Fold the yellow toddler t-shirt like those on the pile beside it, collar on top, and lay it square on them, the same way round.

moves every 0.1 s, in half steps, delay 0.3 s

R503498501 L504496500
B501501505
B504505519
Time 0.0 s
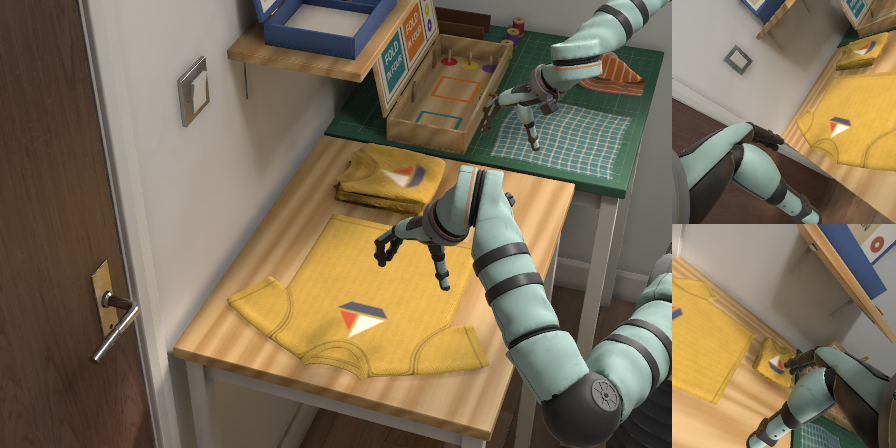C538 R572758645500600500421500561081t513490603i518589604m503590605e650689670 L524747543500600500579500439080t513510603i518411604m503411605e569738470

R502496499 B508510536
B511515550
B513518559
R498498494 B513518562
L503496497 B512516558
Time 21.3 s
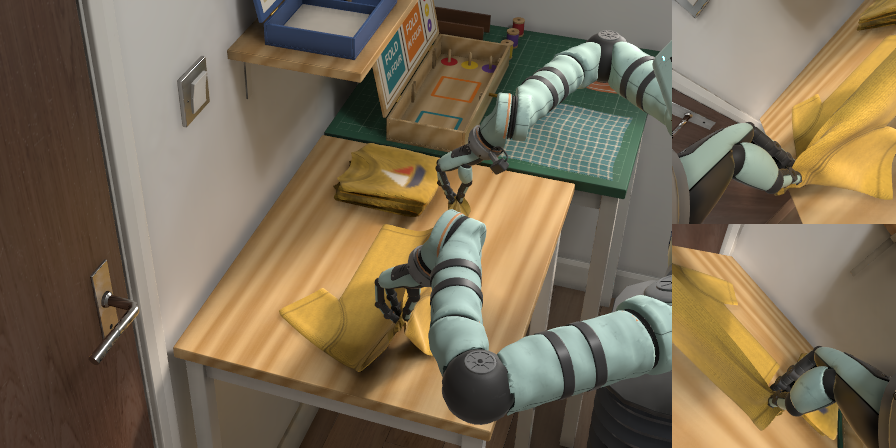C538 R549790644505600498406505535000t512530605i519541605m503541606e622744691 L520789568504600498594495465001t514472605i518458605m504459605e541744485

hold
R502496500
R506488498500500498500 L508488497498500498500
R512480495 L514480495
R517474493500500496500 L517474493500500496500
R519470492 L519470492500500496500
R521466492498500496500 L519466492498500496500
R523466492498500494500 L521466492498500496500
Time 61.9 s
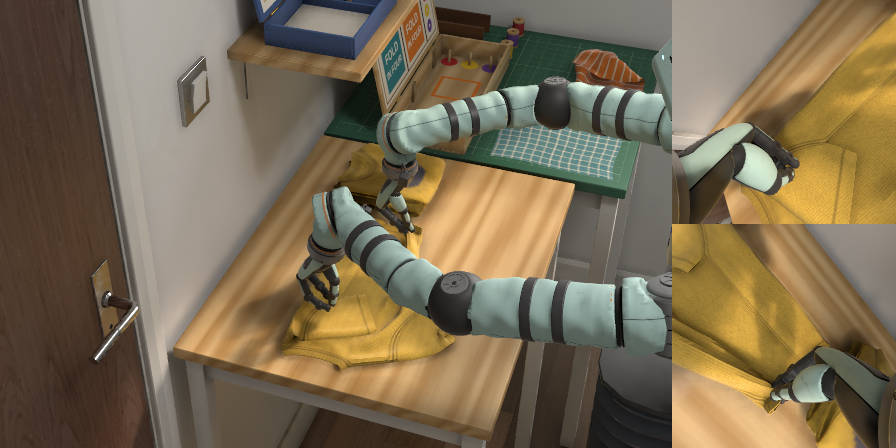C538 R530813652554582480424558529000t514537605i519546607m505539605e597756671 L494807597537592486586461468006t509470602i521453607m502450606e540755533

Rm501495497 L531480489503500508500i498498499m501497500
Rt502524489i496481491 L537484489503500508500i498500499
Rt502524490i496481492 L543488486505500510500t501500500
Rt502523490 L549490484505500510500
L555492483505500510500t501500501
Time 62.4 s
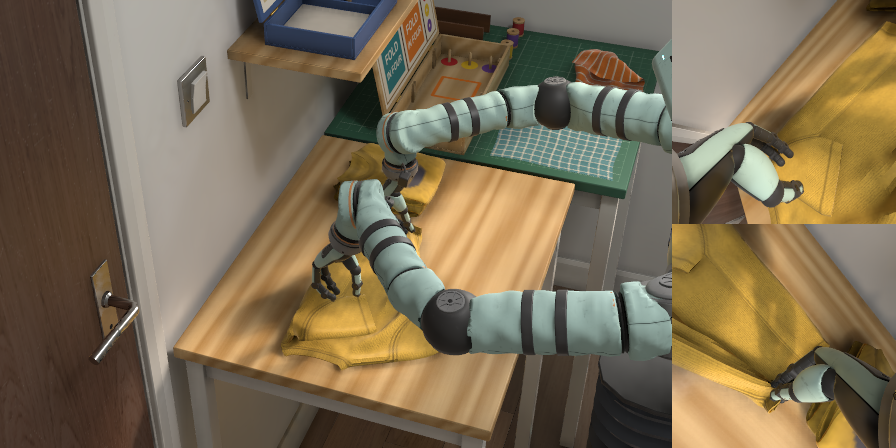C538 R530813652554582480424558529000t513537605i520546607m503539604e597756671 L501801595528595489589469467029t511482604i519440606m503440606e538754522

L557492483503500510500
L557494483503502510500t501499501i499500500
L557494483503502510500i499500499m501501499
L555496483503500510500t501499500
L553500484503500510500
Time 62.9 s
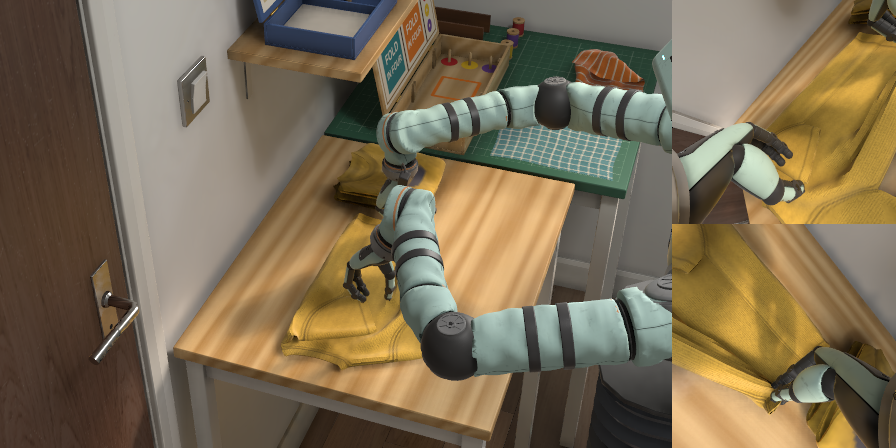C538 R530813652554582480424558529000t512537605i518546607m503539604e597756671 L517800591517598493592482466029t512482605i518440606m503440606e537754511

L549504486503500510500
L545510488503500508500
L543514486503500508500
L541516489503500508500
L537518489502500506500
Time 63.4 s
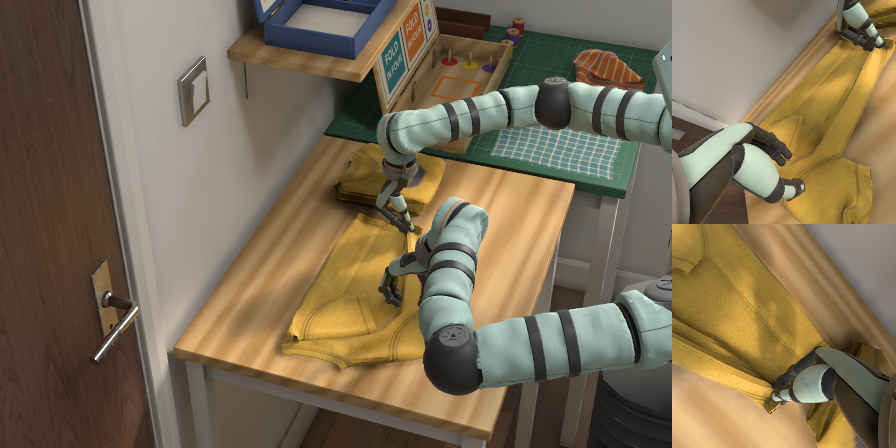C538 R530813652554582480424558529000t512537605i518546606m503539604e597756671 L528801587508600496593491465027t513481604i518440605m504441605e537755506

L533518489502500506500
L529518492502500506500
L526516494
L518510495500500502500
hold
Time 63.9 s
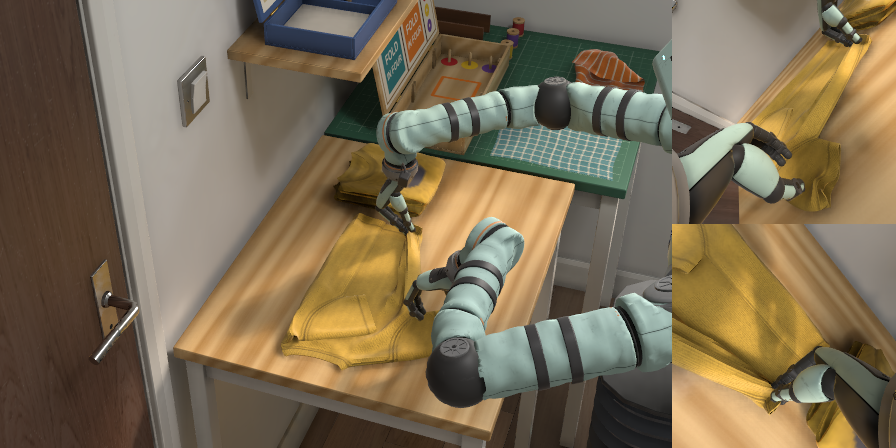C538 R530813652554582480424558529000t512537605i518546607m503539604e597756671 L538807584501600500594499465027t513481604i518440605m504441605e538759504

Rm501496498
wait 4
L502498500
hold
hold
L502496500
hold
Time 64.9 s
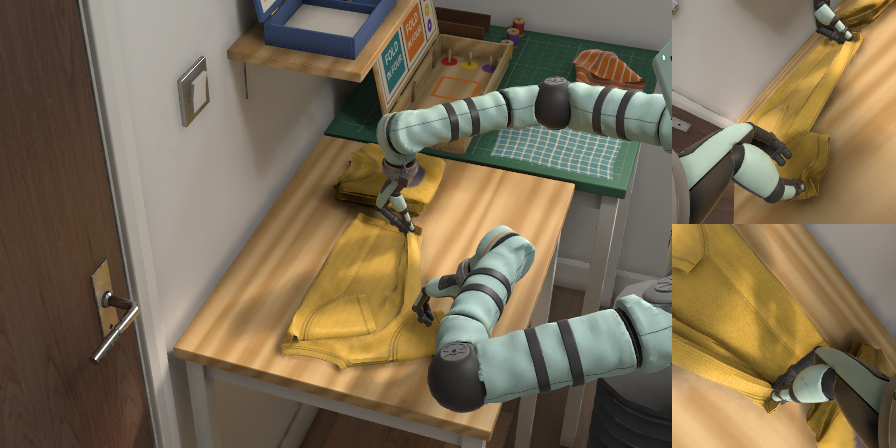C538 R530813652554582480424558529000t513537605i518546607m503539604e597756671 L540809584500600500594500465027t513481604i518440605m504441605e539760504

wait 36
L500502500
L498508498
L498512498
L496514498
L496516498
L498516498
L498512498
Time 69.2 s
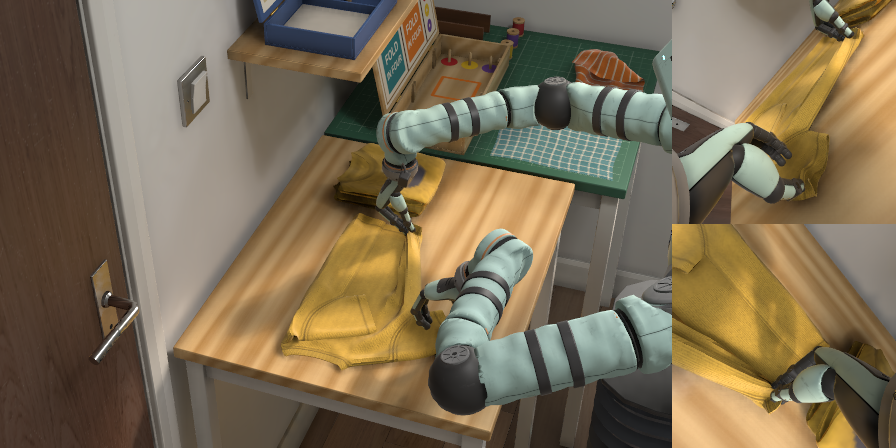C538 R530813652554582480424558529000t513537605i518546606m503539604e597756671 L538812584500600500594500465027t513481604i518440605m504441605e539762504

L498508498
L500504500
hold
hold
hold
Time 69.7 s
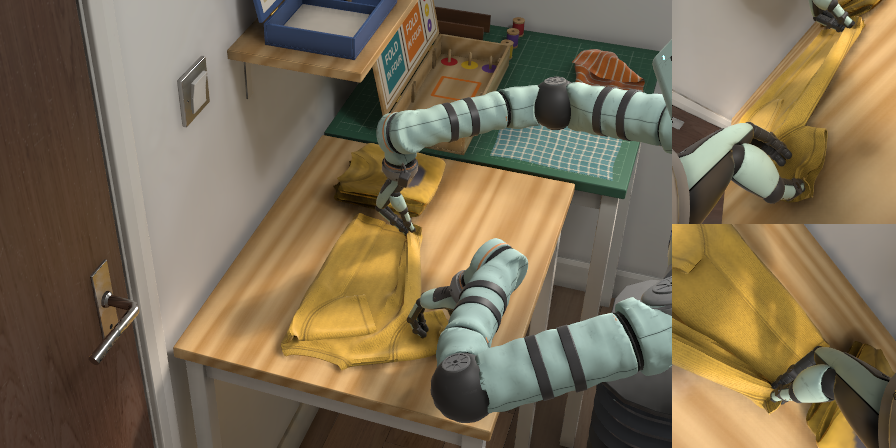C538 R530813652554582480424558529000t513537605i518546606m503539604e597756671 L537815584500600500594500465027t513481604i518440605m504441605e540765503

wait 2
L502498498
L502500498
L502500500
hold
L502500500
L502502500
L502502498
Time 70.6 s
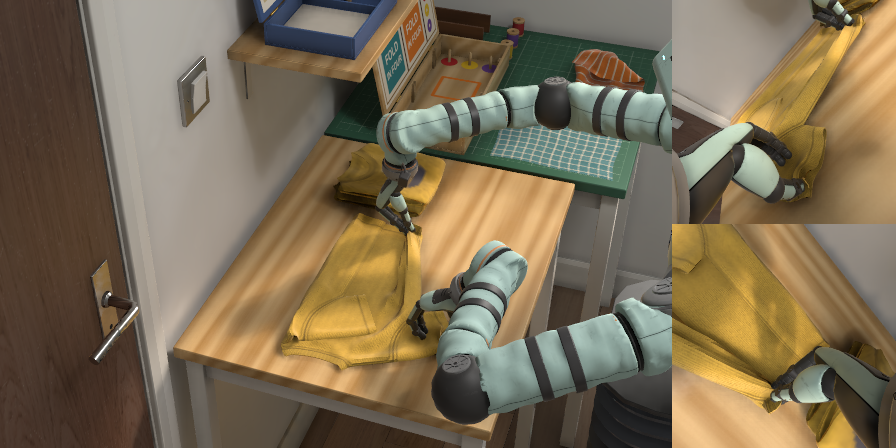C538 R530813652554582480424558529000t513537605i518546606m503539604e597756671 L537816584500600500594500465027t513481604i518440605m504441605e540765503

L502504498
Lm499499501
Li500500501
L502502500
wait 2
R502496500
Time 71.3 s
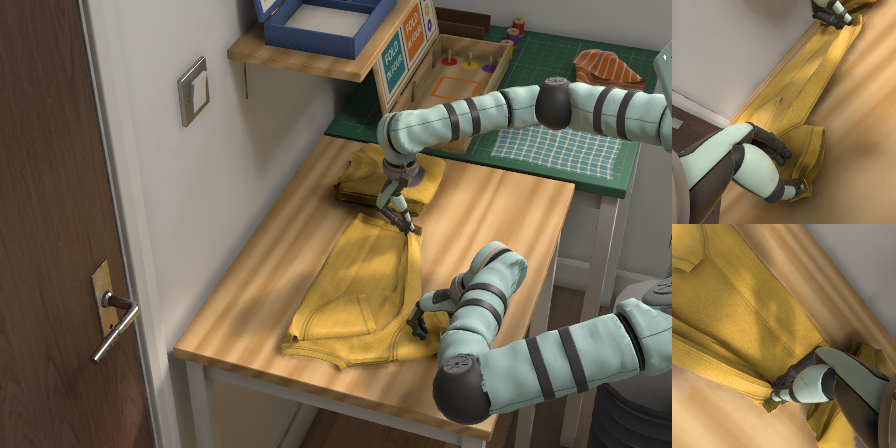C538 R530813652554582480424558529000t513537605i518546606m503539605e597756671 L537816584500600500594500465027t512481604i517441606m503441605e540765503

L502504498500500500500
Lt501501500
Li501499500
Lm500498500
hold
Lt501500501i500501500m500500501
L502502500t500496500i500505500m500504500
L500502500t500495500
L498502500t500494500i500506500m500505500
L496502500t500495500i500506500m500505500
L498502500t500495500i500506500m500505500
L498502500t500495500i500506500m500505500
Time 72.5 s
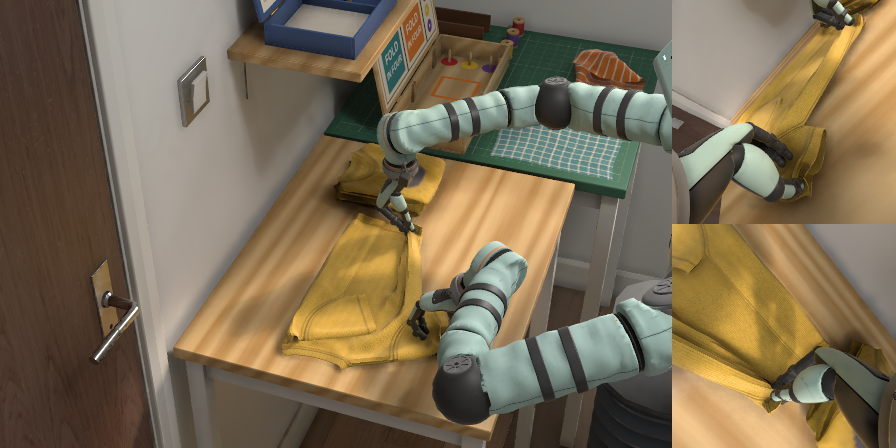C538 R530813652554582480424558529000t513537605i518546606m503539605e597756671 L537816584500600500594500465022t513479605i518444606m503444605e540765503

L498500500t500495500i500506500m500505500
L498500500t500494500i500507500m500505500
L496502500t500494500i500507500m500505500
L496502500t500494500i500508499m500505500
L498500500t500493500i500507498m500505500
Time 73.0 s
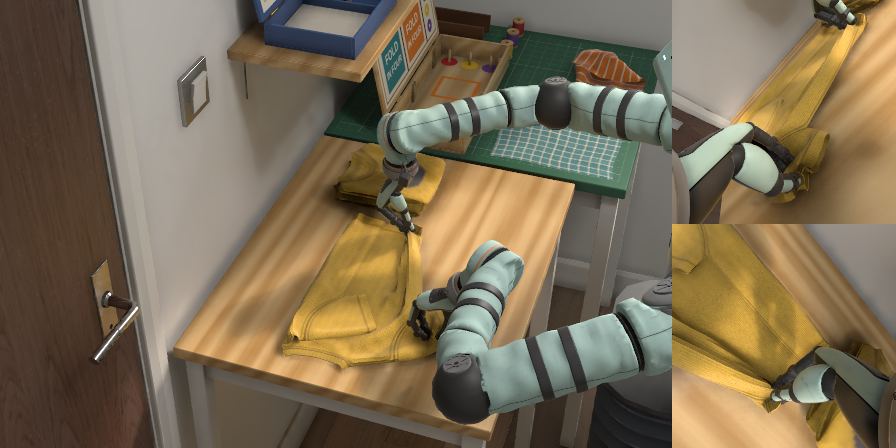C538 R530812652554582480424558529000t513537605i518546606m503539605e597756671 L536816584500600500594500465008t513473605i518452606m503451605e540765503

L498500502m500505500
Lt500497499m500506500
L500502500t501491497m500502499
L500502498t502482495i498509497m501504498
Lt503475491i498512494m501506496
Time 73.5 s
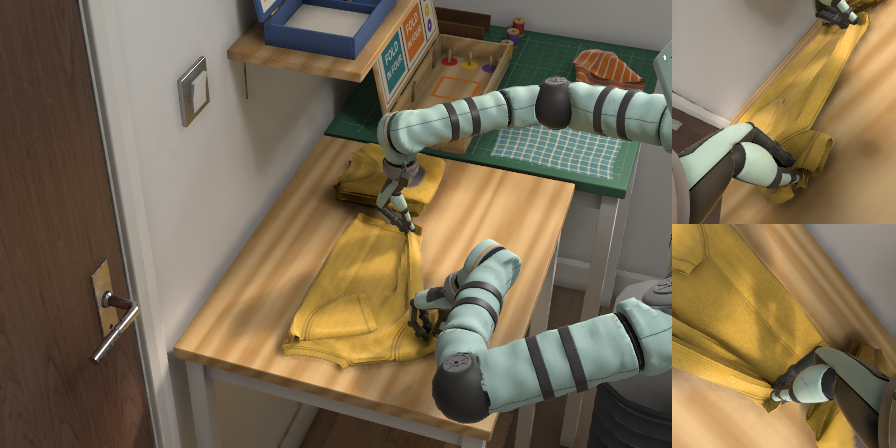C538 R530812652554582480424558529000t513537605i518546606m503540605e597756671 L535816585500600500594500465000t512470606i519458605m503457606e540765504

Lt503472490i497515493m501507496
hold
hold
hold
hold
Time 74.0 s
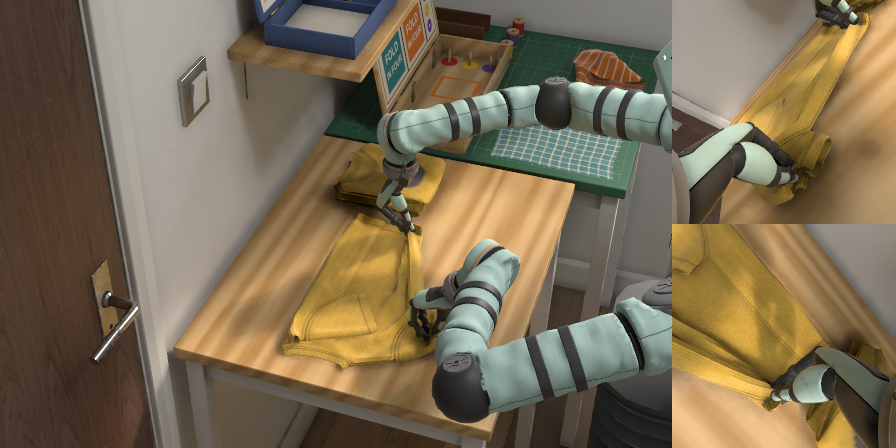C538 R530812652554582480424558529000t513537605i518546606m503540605e597756671 L535816585500600500594500465000t511469606i517457606m504458606e540765504

L500490500500500498500
L498482500500500496500
L498476500500500496500
L496472502498500494500
L494470502498500494500
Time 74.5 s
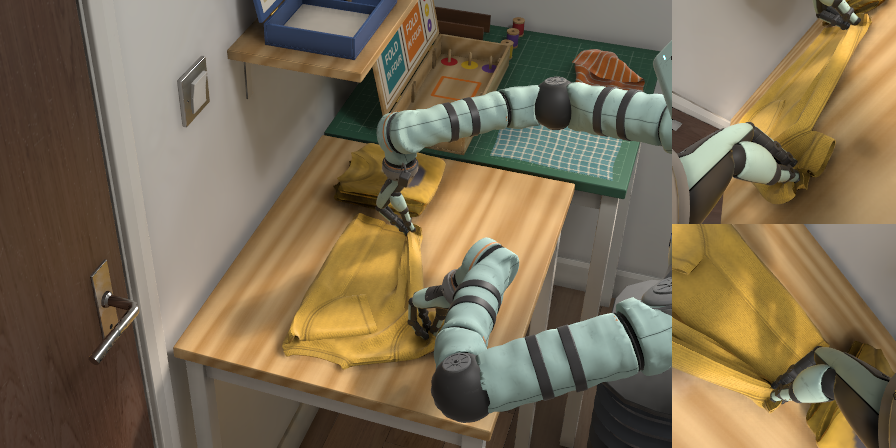C538 R530813652554582480424558529000t513537605i518546606m503540605e597756671 L534814585502600499594498465000t512468606i519458605m504458606e540764503

L490468503498500494500
L486468503497500492500
L482470503497500492500
L478468506497500492500
L477468508497500492500
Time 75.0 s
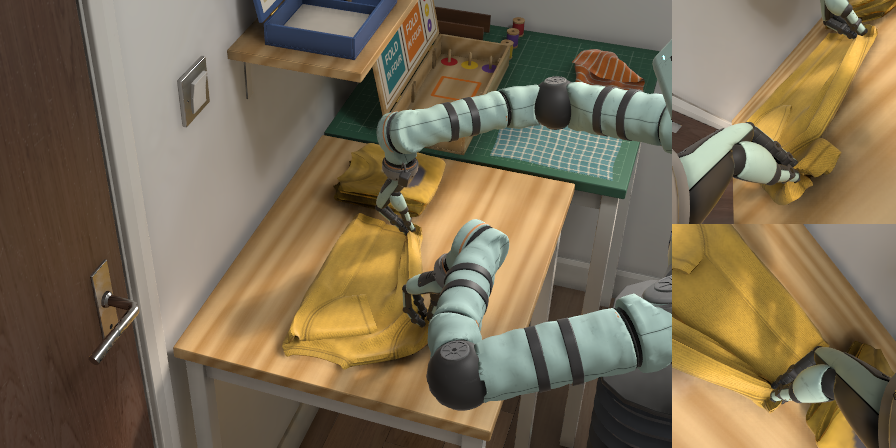C538 R530812652554582480424558529000t513537605i518546606m503540605e597756671 L532807586508600497593492465000t512468606i519458605m504458606e538758504

L473472508497500492500
L469474509497500492500
L467476509497500492500
L465478511497500492500
L463482511497500492500
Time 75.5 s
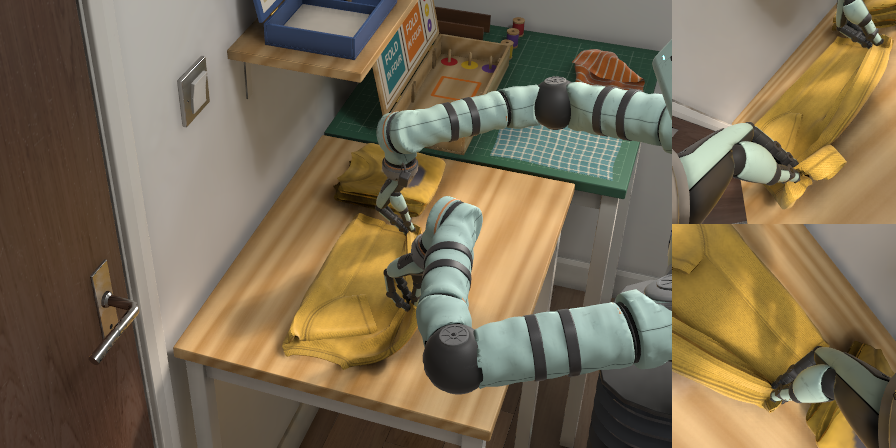C538 R530812652554582480424558529000t513537605i518546606m503540605e597756671 L524800588516599494592483465000t512469606i519458605m504458606e537753507

L465486509498500494500
L478490506500500496500
hold
hold
hold
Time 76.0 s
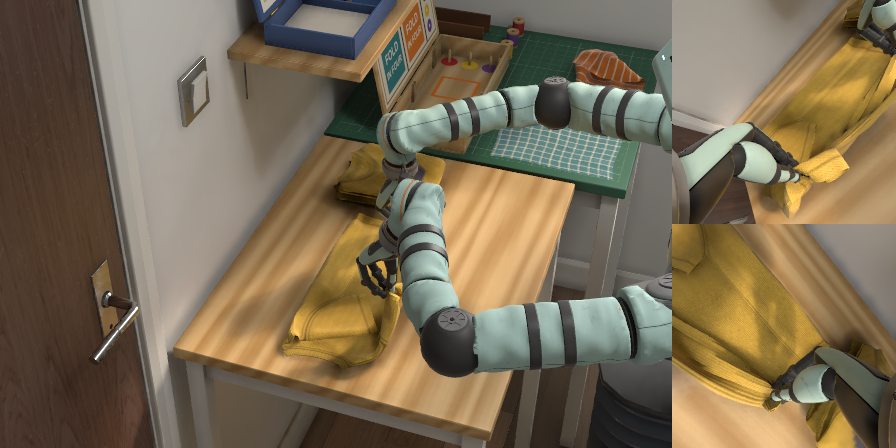C538 R530813652554582480424558529000t513537605i518546606m503540605e597756671 L515796590523597492591476466000t512469606i519458605m504458606e536750511

hold
L484496503498500498500
L467494509496500494500
L463498511495500492500
L465504511495500492500
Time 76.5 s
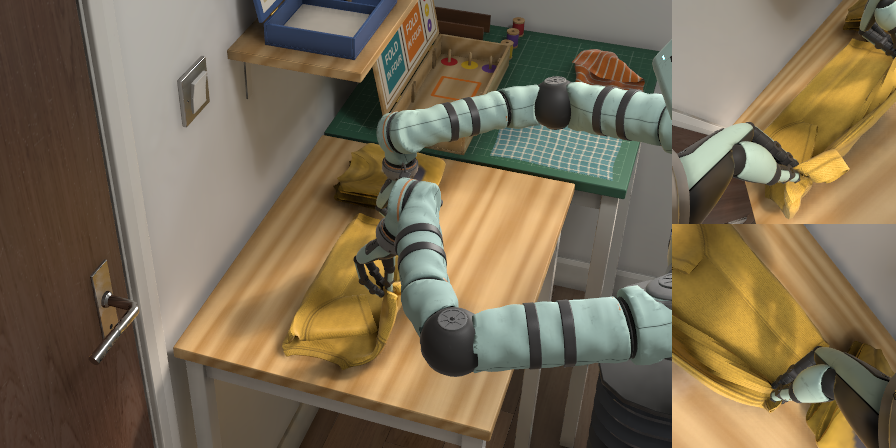C538 R530812652554582480424558529000t513537605i518546606m503540605e597756671 L514796591523597492591475466000t512469606i519458605m504458606e536750512

L467508511497500492500
L469510509497500492500
L470514506497500492500
L474516506498500494500
L478518506498500494500
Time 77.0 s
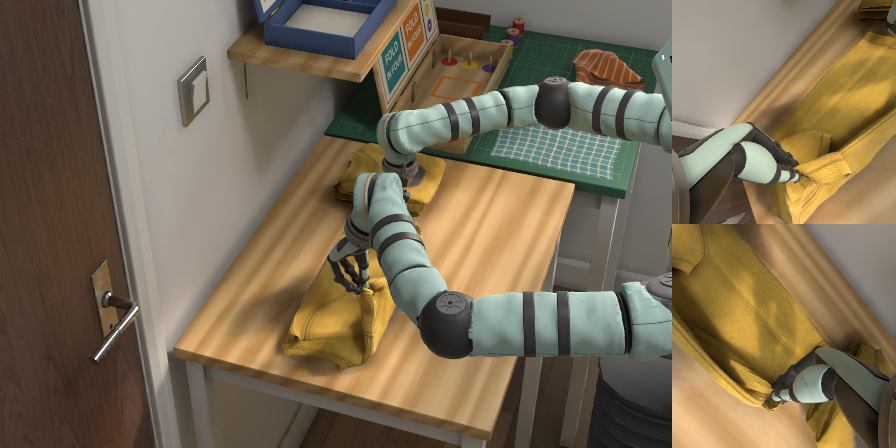C538 R530813652554582480424558529000t513537605i518546606m503540605e597756671 L504798594532594487588466467000t512469606i519458605m504458606e537751521

L482520505498500494500
L486522505498500494500
L490522503498500496500
L492520501500500496500
L494520499500500496500
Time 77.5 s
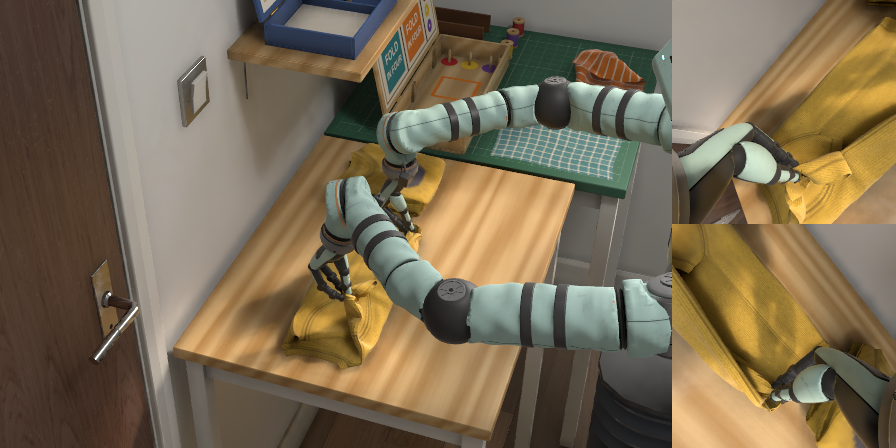C538 R530813652554582480424558529000t513537605i518546606m503540605e597756671 L498804596539591485585458468000t512469606i519458605m504458606e539753530

L500520498498500496500
L502516498498498496500
L502508498
L502500498500500500500
hold
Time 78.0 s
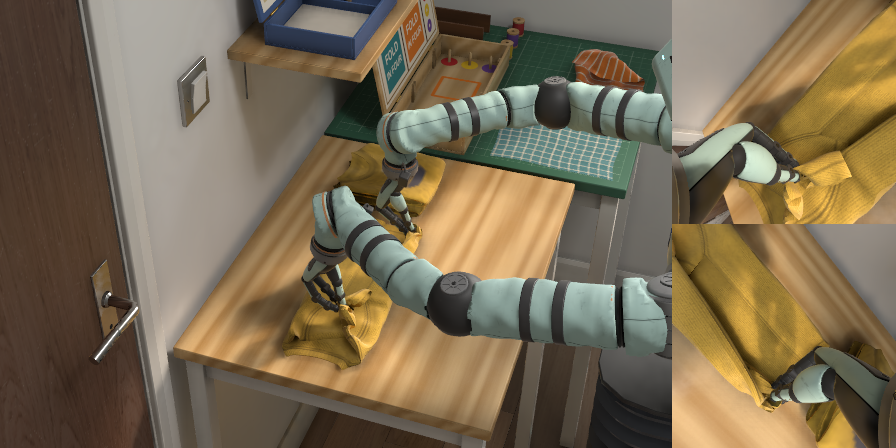C538 R530813652554582480424558529000t513537605i518546606m503540605e597756671 L496810596543589483583454469000t512469606i519459605m504458606e541755536

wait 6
Rt502519493i498484494m501497498 Lt503477492i497512495m500505497
Rt501503498i499497498m500508500 L506494498t501493497i499497500m499493500
Rt500485499i500513500m500516500 Lt501512499i500480502m499482500
Rt500480500i499517500m500519501 Lt500520498i498479500m500478500
Rt500477498i499520498m501517500 Lt501522498i498475498
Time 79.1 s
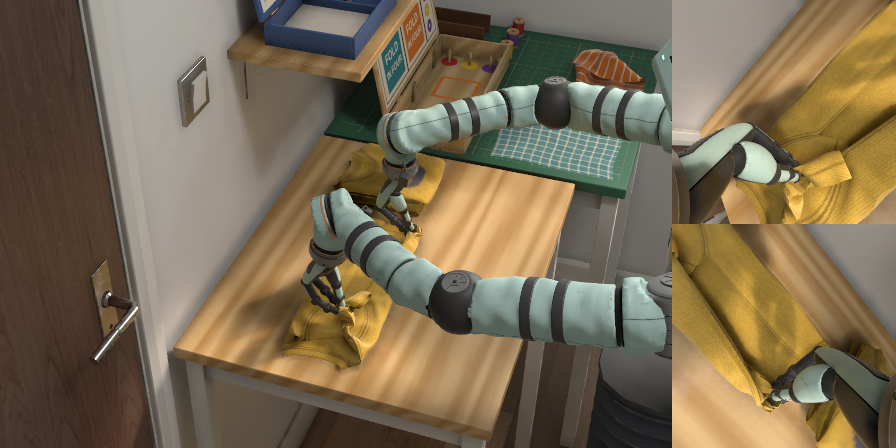C538 R530813652554582480424558529000t513537605i519546607m503541605e597756671 L496810596543589483583454469000t512468606i520458605m504457605e541756536

Rt500486499i500511498m501511500 Lt500513499i498487497m500490500
Rt500494500i500504499m500506500 Lt500504500i499493499
Rt500499500 Li500499500
hold
hold
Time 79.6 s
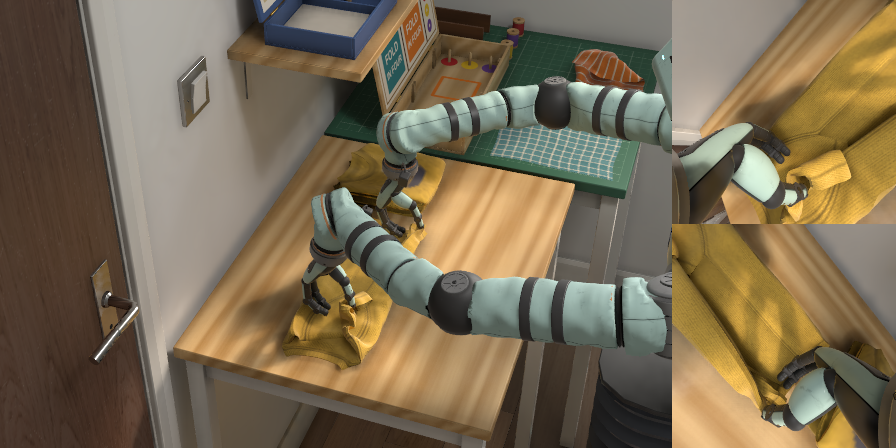C538 R530813652554582480424558529037t513514604i518564605m504563605e597756671 L496810596543589483583454469041t513488604i517433605m503434606e541756536

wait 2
R502494498
L502494498
R504494500
R504494500
hold
R502494498 L504494496
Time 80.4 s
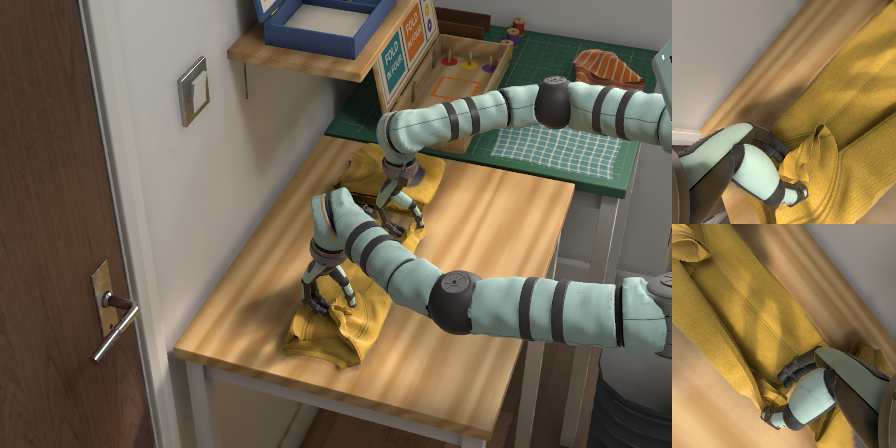C538 R530812652554582480424558529036t513515604i518564605m503564605e597756671 L496810596543589483583454469040t513487605i518434605m503434606e541755536

hold
R502494498 L504494498
hold
hold
hold
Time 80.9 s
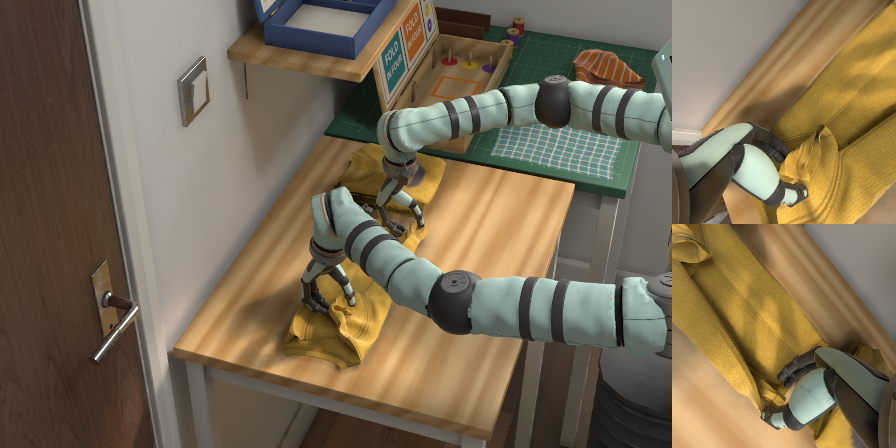C538 R530812652554582480424558529036t513515604i518564605m503564605e597756671 L496810596543589483583454469040t513487605i518434605m503434606e541755536

hold
R510494497502500504500 L506496496503500510500
R516492495503500510500 L510498495508500519500
R518492495503500514500 L512498495510500523500
R518492495505500516500 L510498495510500523500
R516494497508500519500 L506500496510500519500
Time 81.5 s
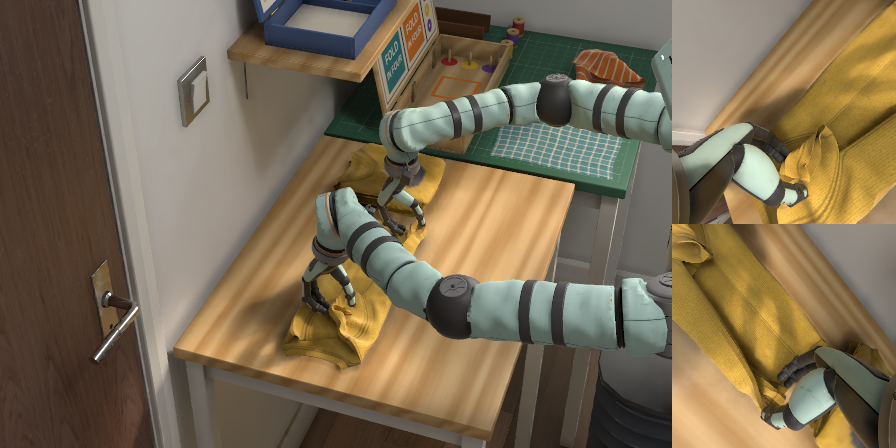C538 R531811652550585482421553530036t513515604i518564605m503564605e599756674 L497810596534593487587463468040t513487605i518434605m503434606e540756531

R514496497508500521500 L504500498507500515500
R512500499508500525500 L498498502505500512500
R508502501510500529500 L492498503503500508500
R506504500510500527500 L488498505502500506500
R502504500508500521500 L482498505502500506500
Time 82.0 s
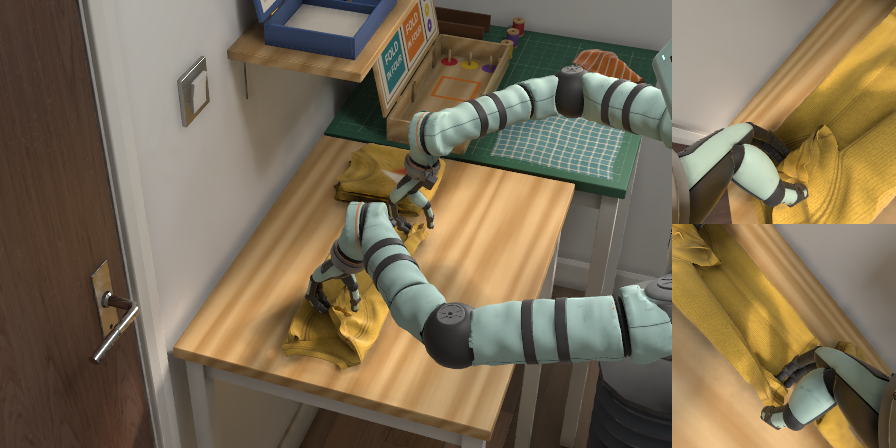C538 R534811651534593488413536533036t513515604i518564605m503564605e608756681 L496810596520598493592479466040t513487605i518434605m503434606e538758522

R494502502505500516500 L478498506502500506500
R484500505503500510500 L478498506502500506500
R477498508 L480496506502500506500
R471498508502500504500 L480496506502500506500
R469498509502500506500 L479496508502500506500
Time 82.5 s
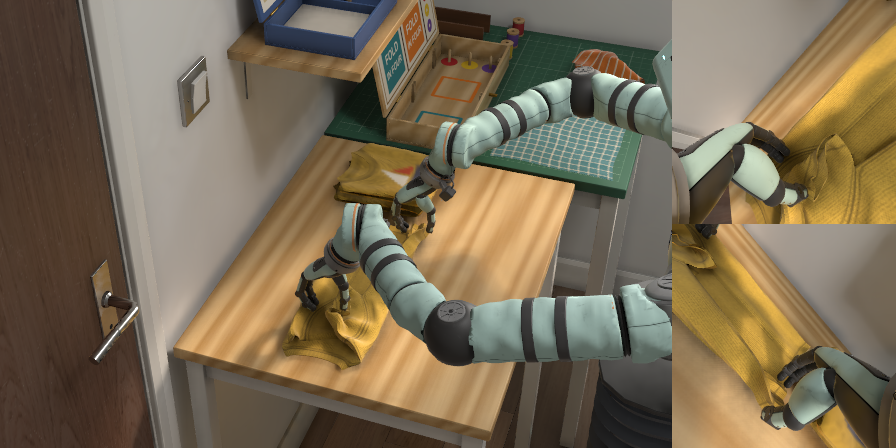C538 R532813653516599494408517534036t513515604i518564605m503564605e613759684 L491811598515599495593484466040t513487605i518434605m503434606e539759525

R471496510 L479496508502500506500
R473496510500500504500 L478496506502500506500
R471496510502500504500 L479496508
R473496508502500504500 L480494506500500506500
R475496508502500504500 L484494503
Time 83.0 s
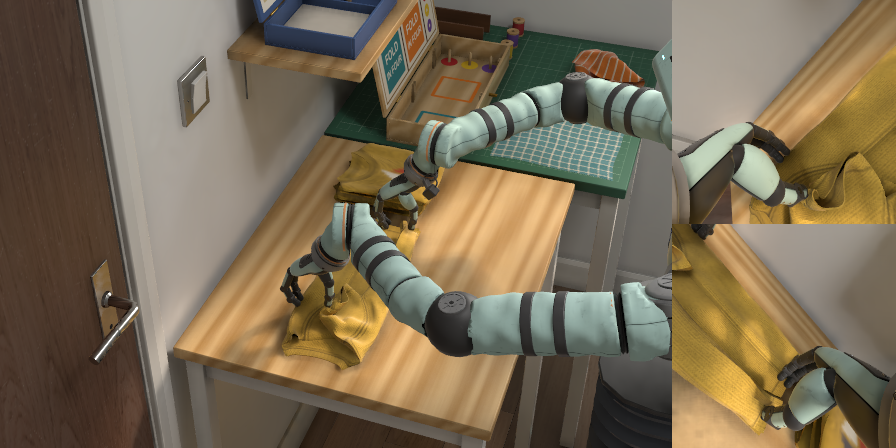C538 R523813656513599495407514535036t513515604i518564605m503564605e608760681 L484811601510599497593489465040t513487605i518434605m503434606e540759529

R480496506502500504500 L490494503502500506500
R486494505500500506500 L496492500
R490488503500500506500 L498488498502500504500
R492484503502500506500 L500484500502500504500
R492480501502500506500 L500480500502500504500
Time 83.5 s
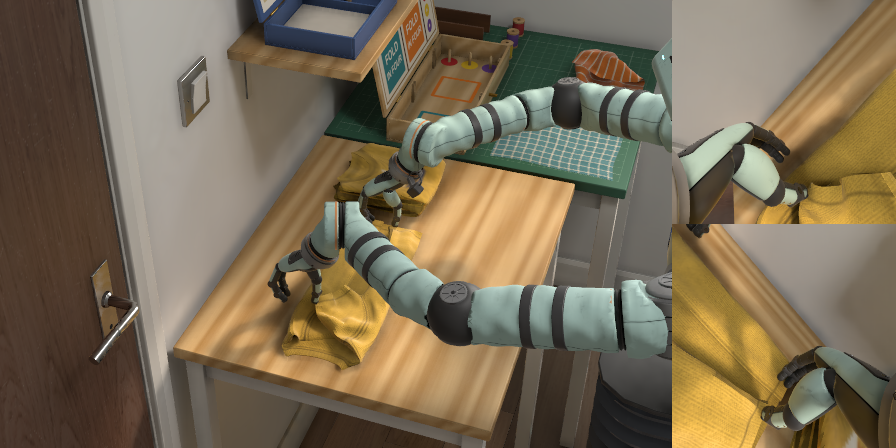C538 R516812659509600496407510535036t513515604i518564605m503564605e605761678 L479810602506600498593493465040t513487605i518434605m503434606e541758533

R494476499502500506500 L500478498500500504500
R496474498502500506500 L500476498500500504500
R498472498502500506500 L500476498502500504500
R498470498502500504500 L502476498502500504500
R500472498502500504500 L504476498
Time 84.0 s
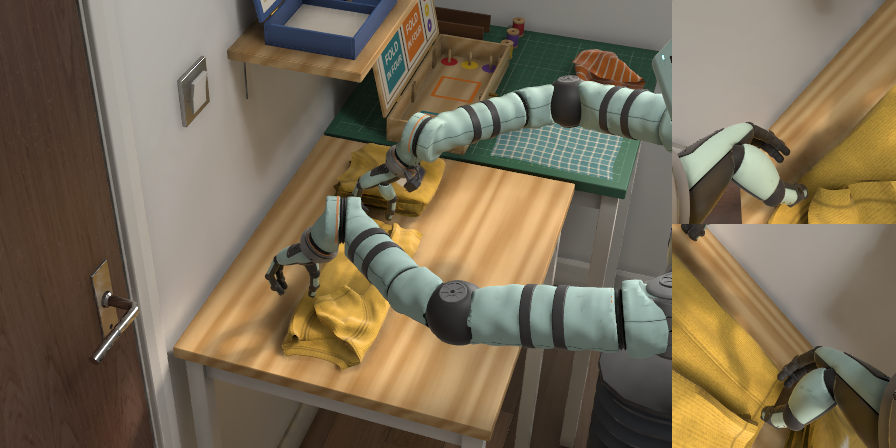C538 R514808659505600498406505535036t513515604i518564605m503564605e605759678 L479805603503600499594497465040t513487605i518434605m503434606e540756532

R502474500502500504500 L502478498500500502500
R502478500500500504500 L502482498
R502486498 L504488498
R502492498500500502500
L502496498
